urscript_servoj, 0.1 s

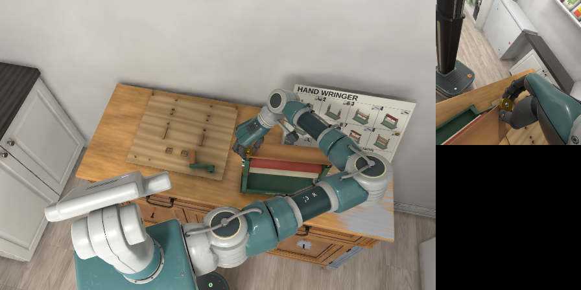R joints 76 88 -91 102 124 -73 -91, 373 -349 257, -1 0 -100, -8 100 0, 21, tips 15 28 124, 24 64 125, 5 64 125, -9 40 58, -21 40 52. Torso joints 886. Base. Camera -107 -113 1256, 47 -13 -88, -30 -95 -2
servoj([1.3313, 1.5318, -1.5913, 1.7775, 2.1726, -1.2722, -1.5839])
rq_move(198)
set_thumb([0.015, 0.028, 0.124])
set_index([0.024, 0.064, 0.125])
set_middle([0.005, 0.064, 0.125])
set_ring([-0.009, 0.040, 0.058])
set_little([-0.021, 0.040, 0.052])
set_torso([0.886])
set_base([0.000, 0.000, 0.0000])

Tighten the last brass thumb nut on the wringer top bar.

servoj([1.2827, 1.6739, -1.5855, 1.9240, 2.1122, -0.9422, -1.1833])
rq_move(237)
set_thumb([0.017, 0.048, 0.118])
set_index([0.022, 0.055, 0.122])
set_middle([0.005, 0.053, 0.121])
set_ring([-0.010, 0.041, 0.057])
set_little([-0.021, 0.041, 0.052])
set_base([0.000, 0.000, 0.0001])
